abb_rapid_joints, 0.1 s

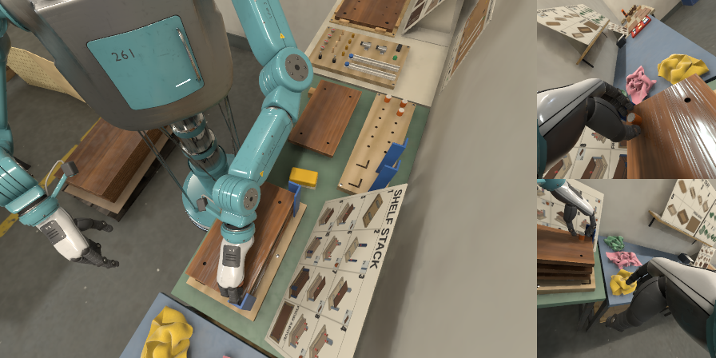R joints 11 41 -16 123 36 -73 36, 437 -230 221, 2 25 -97, 100 5 3, 50, tips 15 2 124, 15 91 126, 6 43 74. L joints 58 9 -68 63 32 -46 25, 604 6 167, 14 -1 -99, -86 50 -13, 30, tips 15 -24 124, 24 -69 125, 6 -69 126. Torso joints 441. Base. Camera 715 79 808, -44 12 -89, 38 92 -6
T_ROB_R: MoveAbsJ [11.4,40.7,-15.7,122.6,35.9,-72.6,36.0], vmax, fine, tool0;
T_ROB_R: g_MoveTo 49.6;
T_ROB_R: Set_thumb [15.4,2.5,124.4];
T_ROB_R: Set_index [15.1,90.7,125.8];
T_ROB_R: Set_middle [5.9,43.4,74.1];
T_ROB_L: MoveAbsJ [58.1,9.2,-67.6,62.6,32.5,-46.5,25.2], vmax, fine, tool0;
T_ROB_L: g_MoveTo 29.8;
T_ROB_L: Set_thumb [15.1,-24.4,124.5];
T_ROB_L: Set_index [24.1,-69.2,125.0];
T_ROB_L: Set_middle [6.3,-69.2,125.6];
Set_torso [441.1];
Set_base [0.0,0.0,0.0];

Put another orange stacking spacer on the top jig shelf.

T_ROB_R: g_MoveTo 49.1;
T_ROB_R: Set_thumb [15.7,2.5,124.4];
T_ROB_R: Set_index [15.9,90.6,125.1];
T_ROB_R: Set_middle [5.9,43.5,74.2];
T_ROB_L: MoveAbsJ [58.8,9.6,-67.2,64.2,32.9,-48.2,25.4], vmax, fine, tool0;
T_ROB_L: Set_thumb [15.3,-24.4,124.5];
T_ROB_L: Set_index [24.1,-69.3,124.9];
T_ROB_L: Set_middle [6.3,-69.7,125.6];
